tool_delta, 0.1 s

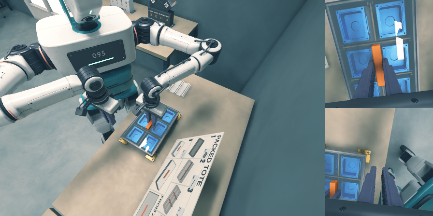R -200 605 332, 0 100 0, -86 0 51, 13. L -23 684 374, 0 100 0, -86 0 50, 17. Base. Camera 1629, 4 83 56, 100 -4 0

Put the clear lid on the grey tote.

R500500500 L501501507499500500483 B500500500
